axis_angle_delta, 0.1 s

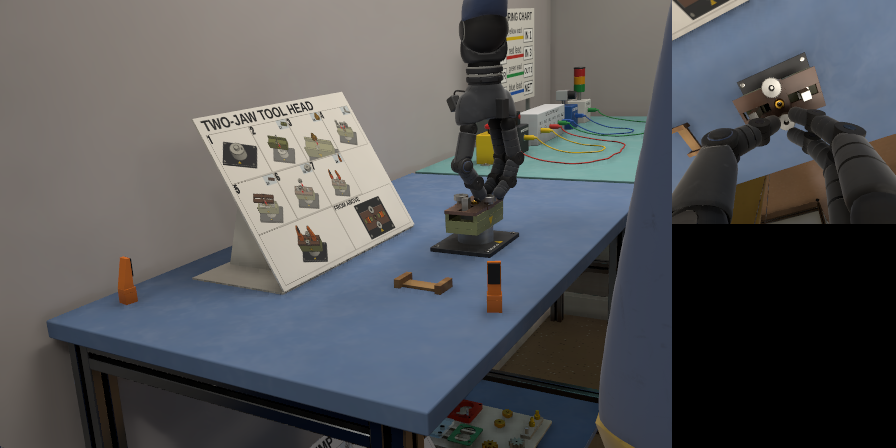R 756 -282 964, 0 0 -100, -2 -100 0, 8, tips 0 -16 177, 15 15 177, -15 15 178. Camera -172 577 1233, 83 -50 -25, -53 -85 -7

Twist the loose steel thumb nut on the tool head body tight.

position: 0.0 -0.1 -0.3; rotation: 0.00 0.00 -1.00 20.5; gripper: 0.0; thumb: 0.0 0.4 -0.1; index: 0.0 -0.2 0.0; middle: 0.0 -0.3 -0.1
